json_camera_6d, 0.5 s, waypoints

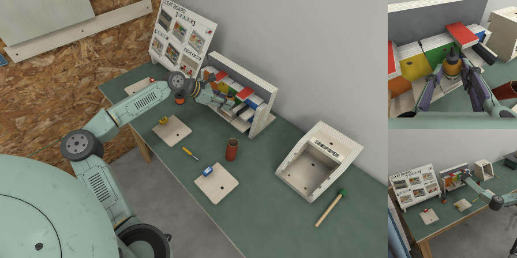R 134 -118 869, 83 20 51, 19 77 -61, 39. Base. Camera 784, -3 -61 -79
{"arm": {"position": [0.134, -0.118, 0.869], "rotation": [0.520, -0.601, -0.607, 0.186, 0.773, -0.606], "gripper": 0.039}, "base": [0.000, 0.000, 0.000]}

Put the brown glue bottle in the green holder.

{"arm": {"position": [0.135, -0.113, 0.875], "rotation": [0.525, -0.599, -0.604, 0.188, 0.774, -0.604], "gripper": 0.054}, "base": [0.000, 0.000, 0.000]}
